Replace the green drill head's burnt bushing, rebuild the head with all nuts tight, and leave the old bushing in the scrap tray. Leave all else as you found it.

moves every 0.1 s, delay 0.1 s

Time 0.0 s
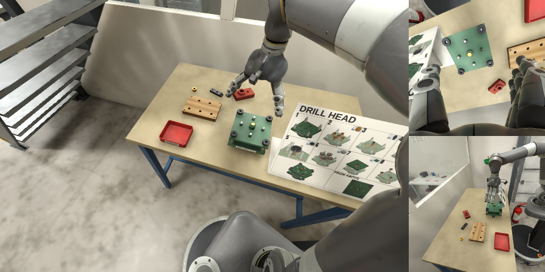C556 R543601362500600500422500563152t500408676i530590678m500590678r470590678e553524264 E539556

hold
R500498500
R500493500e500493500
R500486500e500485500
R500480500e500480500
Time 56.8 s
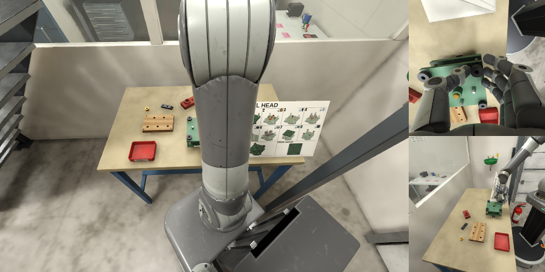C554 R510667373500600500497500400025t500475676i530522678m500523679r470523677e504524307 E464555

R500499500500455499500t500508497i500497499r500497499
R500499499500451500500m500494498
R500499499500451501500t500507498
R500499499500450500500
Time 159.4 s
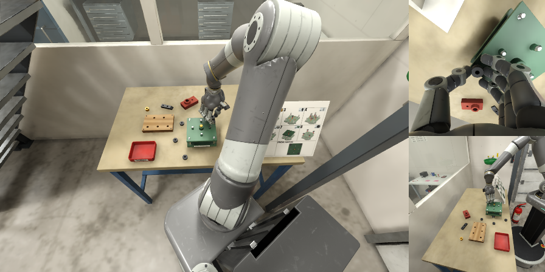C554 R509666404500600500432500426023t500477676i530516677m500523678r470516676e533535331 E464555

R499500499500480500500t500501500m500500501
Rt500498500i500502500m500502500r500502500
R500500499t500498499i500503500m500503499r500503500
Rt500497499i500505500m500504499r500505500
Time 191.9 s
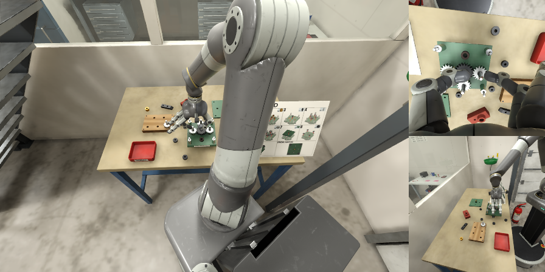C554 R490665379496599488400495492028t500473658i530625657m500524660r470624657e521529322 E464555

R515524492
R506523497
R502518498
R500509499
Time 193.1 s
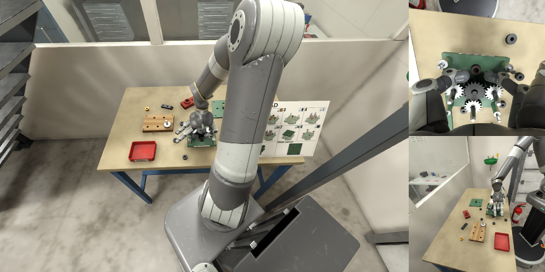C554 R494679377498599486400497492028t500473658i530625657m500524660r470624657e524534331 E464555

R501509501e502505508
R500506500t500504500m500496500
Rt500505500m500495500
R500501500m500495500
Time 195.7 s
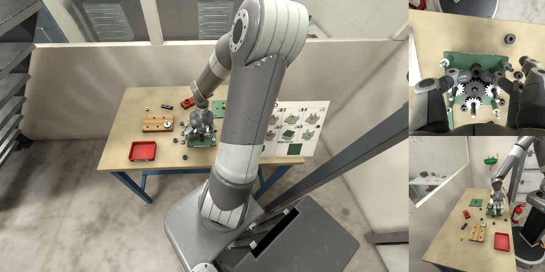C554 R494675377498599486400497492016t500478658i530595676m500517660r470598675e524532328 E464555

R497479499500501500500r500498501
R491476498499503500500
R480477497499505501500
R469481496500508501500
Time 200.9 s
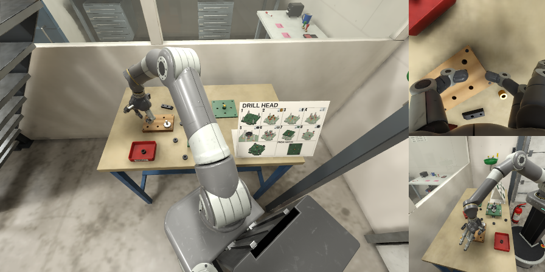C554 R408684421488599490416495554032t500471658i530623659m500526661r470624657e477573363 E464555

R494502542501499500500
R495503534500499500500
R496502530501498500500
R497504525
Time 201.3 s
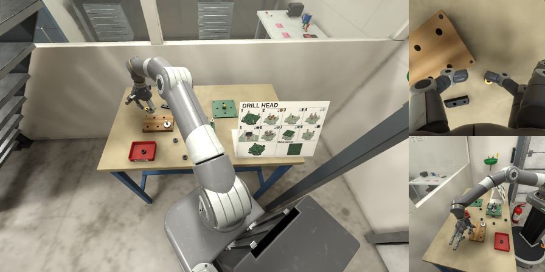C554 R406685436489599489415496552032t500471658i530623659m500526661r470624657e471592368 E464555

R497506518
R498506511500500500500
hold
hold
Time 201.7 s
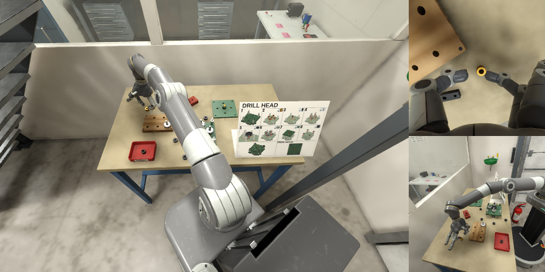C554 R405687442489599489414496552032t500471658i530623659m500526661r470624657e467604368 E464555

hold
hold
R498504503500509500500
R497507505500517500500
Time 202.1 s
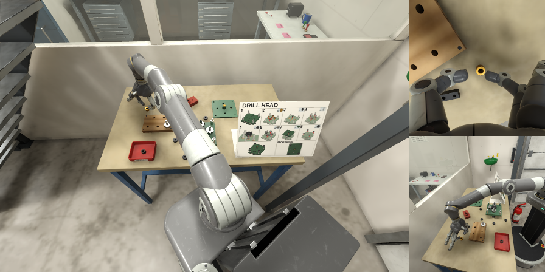C554 R405687443489599490415496553032t500471658i530623659m500526661r470624657e467604368 E464555

R496510506500520500500
R495511506501519500500
R496512504501512500500
R499512502500505500500
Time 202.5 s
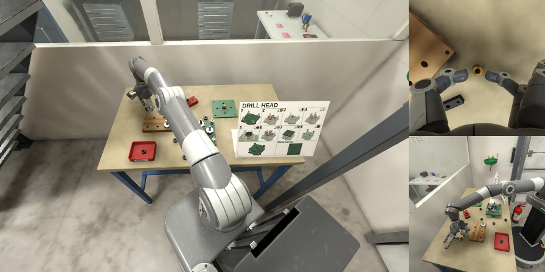C554 R403692445487599494434496575032t500471658i530623659m500526661r470624657e466607368 E464555

R500511501
R500508500t500505500i500502498m500495500
R499504500
Rt500505500m500494500
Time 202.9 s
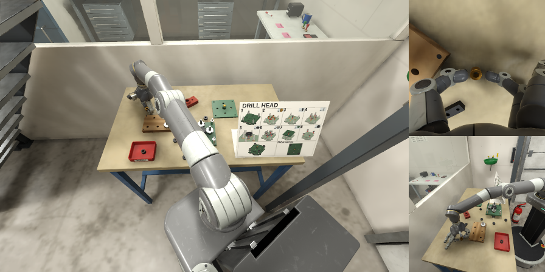C554 R403696445487599494436496576029t500473658i530622659m500524661r470624657e465611368 E464555

R500500500t500504500m500494500
Rm500494500
Rt500498500m500499499
Rt500501498i500501499m500495497r500498502
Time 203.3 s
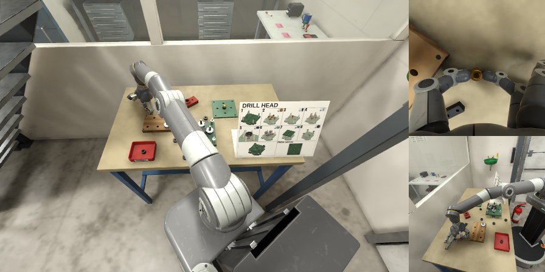C554 R403696446487599494435496576021t500476659i530622660m500520661r470624657e465610369 E464555

Rt500504497i500498502m500491495r500496504
Rt500507496i500494505m500489494r500493506
R500499500t500506497i500492507r500492506
R501494499t500508497i500491506m500489495r500492506
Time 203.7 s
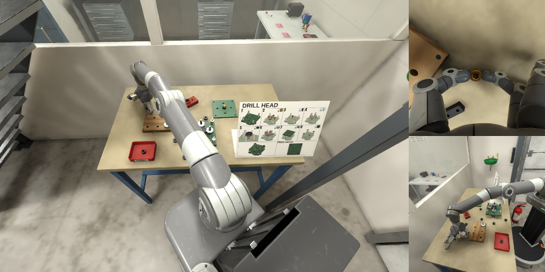C554 R403696446487599494435496576018t500476657i530616664m500518659r470618662e466610368 E464555

R503488498i500493505r500492506
R510482493500497500500i500493505r500492505
R516479488500495500500i500492505r500492505
R523479483500493500500i500495503r500492505e528448499
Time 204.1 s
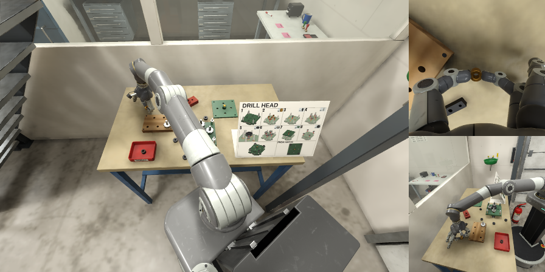C554 R407689443487599494433496574018t500477657i530607671m500518660r470608669e471596369 E464555

R529482478500492500500i500499500r500492505
R533483475500490500500i500498501r500492505
R537482471499489500500i500496502r500491504
R540481469499488500500
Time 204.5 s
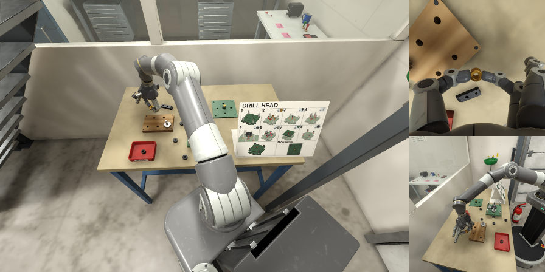C554 R419683434487599493424495564018t500477657i530604672m500518660r470601674e485573366 E464555

R543480468499487499500
R543480467499487499500i500497501r500498501
R542480467499487499500
R542480468498487499500i500497501
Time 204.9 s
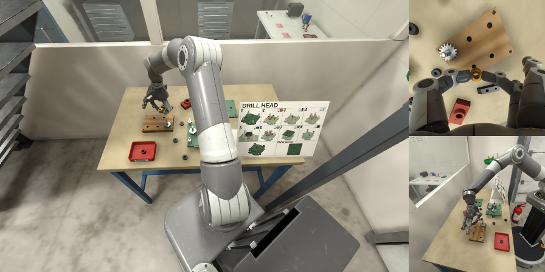C554 R437674419489599491413494548018t500477657i530599674m500518660r470595676e500554356 E464555

R543480468498487499500i500496502
R543481468499487499500e529473473
R543480467499487499500e527474471
R543481468498487500500
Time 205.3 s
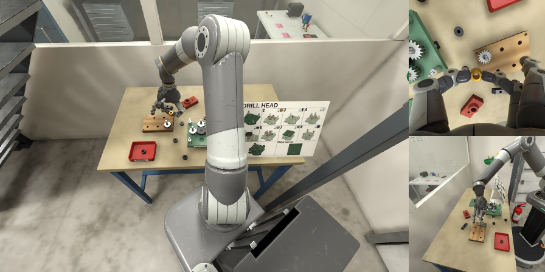C554 R459664403492599490404495528018t500477657i530595676m500518660r470594676e512541343 E464555

R542485468498487500500
R543491468499487499500
R543498467499487499500
R543505467498488499500
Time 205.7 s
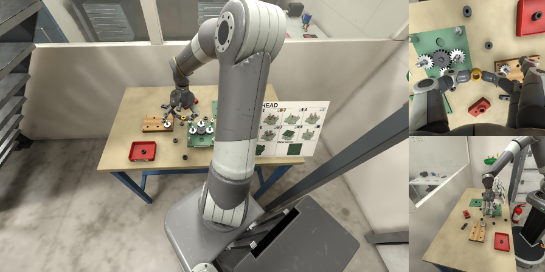C554 R475660391494599488401495510018t500477657i530595677m500518660r470594676e520532328 E464555

R540511470498489499500
R535515475499490500500
R523520483499493500500
R512524491500496499500
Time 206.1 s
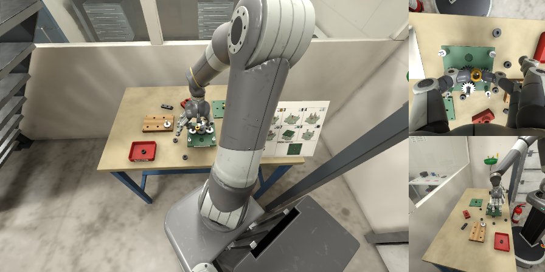C554 R492666378496599487400495494018t500477657i530595677m500518660r470594676e523529323 E464555

R505526497
R501525499
R500520500
R500515500
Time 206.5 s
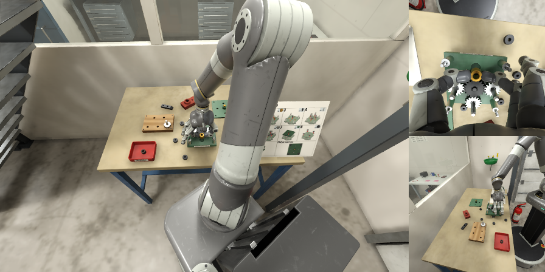C554 R494677376497599486400496492018t500477657i530595677m500518660r470594676e525533330 E464555

R500508500500500500500
hold
hold
R500501500497500500500
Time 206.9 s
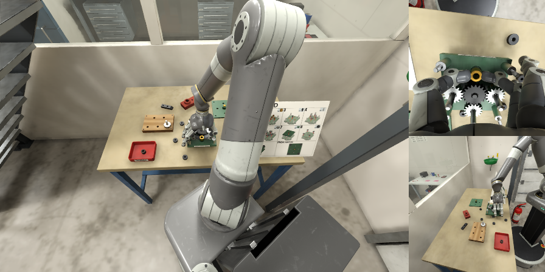C554 R494680377497599486400496492018t500477657i530595677m500518660r470594676e525534332 E464555

R500503499493500500500
R500504500493500499500
R500503501495500499500
R499503500497500500500
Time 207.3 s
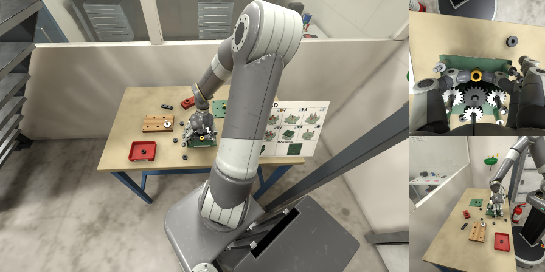C554 R494681376498597477400496492018t500477657i530595677m500518660r470594676e526538337 E464555

hold
R500501501502500500500
R500500501504500500500
R500501500507500500500
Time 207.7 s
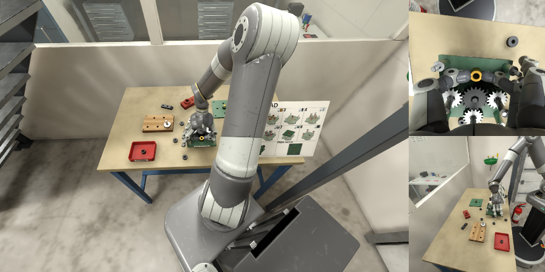C554 R494682377497598479400496492018t500477657i530595677m500518660r470594676e526538337 E464555

R500502499508500501500
R500501499505500501500
R500501499
hold
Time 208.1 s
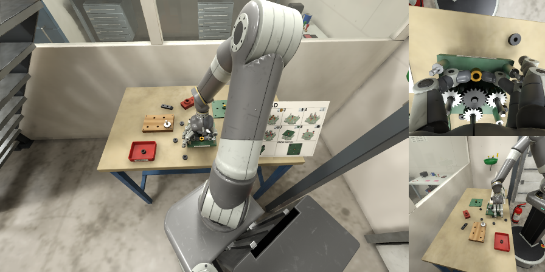C554 R494683376497599486400495492018t500477657i530595677m500518660r470594676e525535334 E464555

hold
R500501500t500505498m500491496
Rt500502500m500497499
Rt500499500m500501500
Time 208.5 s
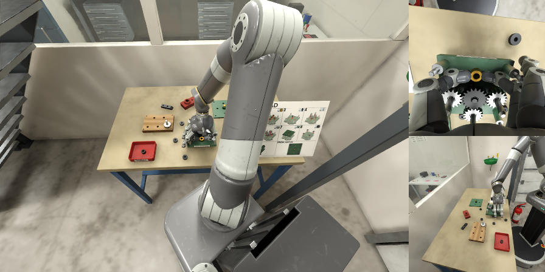C554 R494683376497599486400496492018t500477657i530595677m500519660r470594676e525535334 E464555

Rt500497500m500502500
Rt500496500m500503500
Rm500502500
hold
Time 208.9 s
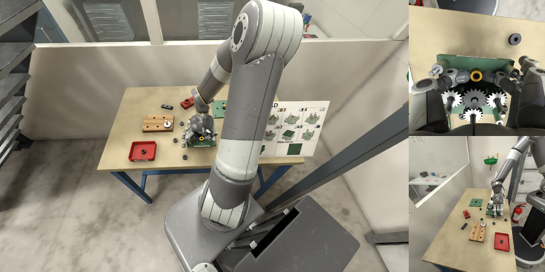C554 R494683376497599486400495492024t500474656i530595677m500521660r470594676e525535334 E464555

Rt500498501
R500499500t500498501m500502500
R500493500
R500484500t500500501i500530480m500501500r500530481
R496473502t500503500i500528482m500496499r500529482
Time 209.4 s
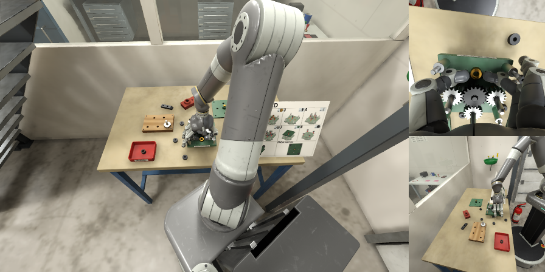C554 R494679376497599486400495492027t500473657i530600674m500523660r470599674e525534331 E464555

R489466506501500500500t500504501i500525483m500499500r500525483
R477467514502501500500t500504499i500507494m500495498r500507494
R465472520502501500500t500502501i500503497m500501501r500504497e492498498
R457477525502501501500
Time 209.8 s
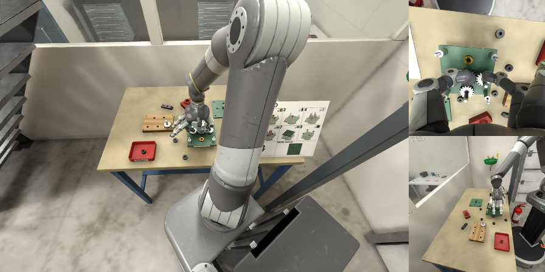C554 R482664383496599490400496493020t500476658i530623658m500520659r470624658e521530325 E464555

R454482528503501501500i500502498m500502501
R453492528503501501500
R454504527503502501500
R455516527504501501500
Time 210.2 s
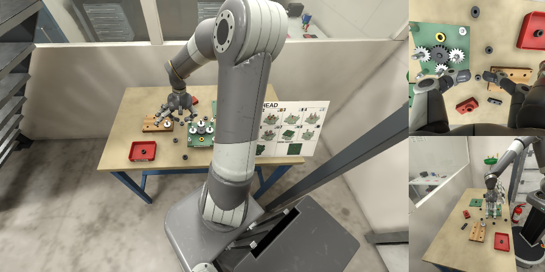C554 R461662396495600494400495495022t500476658i530624657m500521660r470625657e515535335 E464555

R456524526504501501500
R459527524504501501500t500500499
R464527521504501501500
R475522515
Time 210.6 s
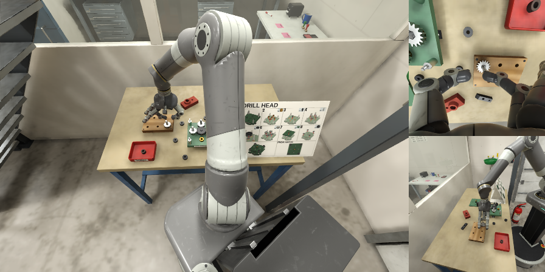C554 R446673405495600497400495496021t500477658i530624657m500521660r470625657e505546348 E464555

R487516509503500501500
R496508504
R499502500
hold
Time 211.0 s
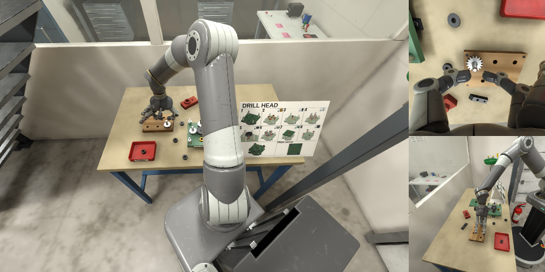C554 R442677407494600500400494496021t500476658i530624657m500521660r470625657e502549351 E464555

hold
R501505501
R501510500
R500514500
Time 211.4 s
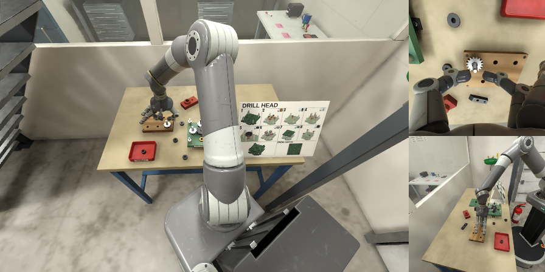C554 R442679407494600500400494496021t500476658i530624657m500521660r470625657e502549352 E464555

R500516500t500504500m500496500
R500514500t500505500m500495500
R500510500m500495500
R500506500t500504500m500495500
